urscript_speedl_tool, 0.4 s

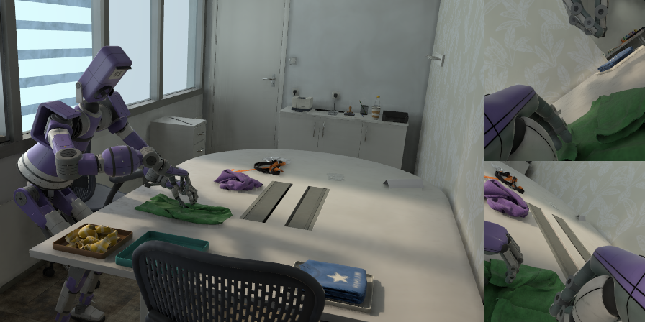R -214 650 1908, 21 97 13, 81 -24 53, 0, tips 14 49 122, 24 50 125, 4 51 125, -12 51 122. L -195 752 2044, 51 82 -27, -73 58 37, 30, tips 15 -24 124, 21 -69 126, 4 -68 126, -12 -70 122. Base. Camera 782, 1 26 97, 100 -6 0

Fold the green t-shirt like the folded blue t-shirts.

speedl(in_tool([0.000, 0.000, 0.000, 0.00, 0.00, 0.00]), a=5) # right
rq_move(255) # right
set_thumb([0.000, -0.006, 0.003]) # right
set_index([0.000, 0.003, 0.000]) # right
set_middle([0.000, 0.000, 0.000]) # right
set_ring([0.000, 0.000, 0.000]) # right
speedl(in_tool([-0.003, -0.006, 0.009, 0.00, 0.00, 0.00]), a=5) # left
rq_move(224) # left
set_thumb([0.000, -0.018, 0.001]) # left
set_index([0.000, 0.020, 0.000]) # left
set_middle([0.000, 0.019, 0.000]) # left
set_ring([0.000, 0.019, 0.000]) # left
set_base([0.000, 0.000, 0.000])
